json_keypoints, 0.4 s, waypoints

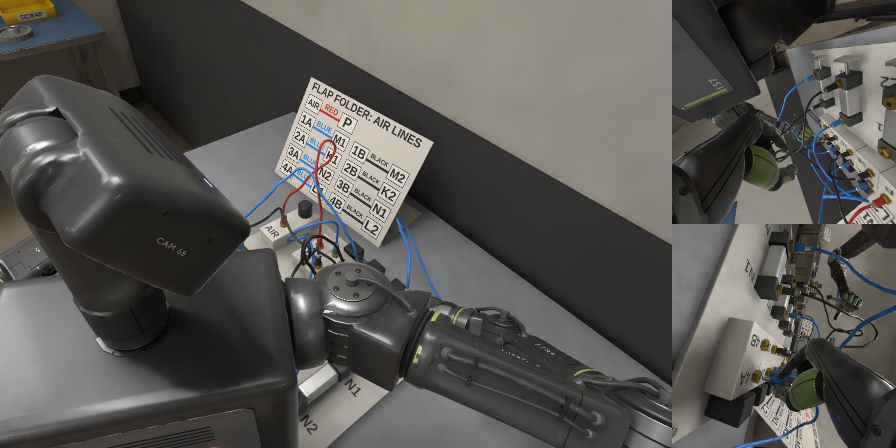R 217 -407 92, 82 -8 -57, 12 99 3, 1, tips 15 35 124, 16 57 125, 7 45 63, -10 42 56, -22 42 51. L 310 -80 217, 18 -92 -34, 98 19 0, 11, tips 15 -28 124, 15 -66 125, 6 -43 74, -10 -40 66, -21 -39 60. Base. Camera -228 -118 826, 68 -19 -71, -22 -97 6
{"right": {"points": [118.9, -396.4, 160.7, 215.5, -416.9, 91.7, 218.0, -396.2, 92.3], "thumb": [15.5, 34.8, 124.0], "index": [16.4, 56.5, 125.4], "middle": [6.7, 44.9, 62.8], "ring": [-9.8, 42.0, 56.1], "little": [-21.5, 41.6, 50.9]}, "left": {"points": [288.7, 30.7, 257.5, 325.3, -77.3, 217.0, 294.6, -83.2, 216.9], "thumb": [15.2, -28.2, 124.3], "index": [15.2, -65.6, 125.1], "middle": [6.5, -43.4, 73.8], "ring": [-10.2, -39.9, 65.8], "little": [-21.1, -39.1, 59.9]}, "base": [0.0, 0.0, 0.000]}

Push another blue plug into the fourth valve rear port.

{"right": {"points": [116.6, -396.9, 155.4, 215.5, -416.6, 89.6, 218.0, -396.6, 90.4], "thumb": [18.8, 65.5, 109.4], "index": [21.8, 27.0, 108.8], "middle": [6.7, 45.0, 63.3], "ring": [-9.4, 40.9, 57.1], "little": [-20.8, 40.8, 51.7]}, "left": {"points": [288.1, 30.0, 257.0, 325.0, -77.9, 216.5, 293.7, -83.8, 216.4], "thumb": [15.2, -28.3, 124.3], "index": [15.2, -65.4, 125.1], "middle": [6.4, -43.7, 73.8], "ring": [-10.3, -39.8, 65.9], "little": [-21.2, -39.1, 60.0]}}
